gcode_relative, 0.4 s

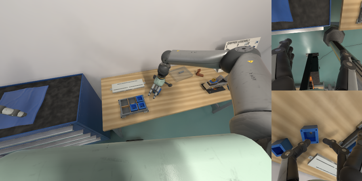R 565 -220 85, 0 0 -100, -77 64 0, 33, tips 0 -26 144, 23 102 129, 0 24 146, -23 102 129. L 266 474 407, 0 0 -100, 0 -100 0, 126, tips 0 76 145, 23 -74 147, 0 -74 147, -23 -74 147. Base. Camera 126 -4 720, 56 -4 -83, -7 -100 0

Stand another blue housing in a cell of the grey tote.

T1 G91 G1 X0.1 Y0.4 Z-1.7
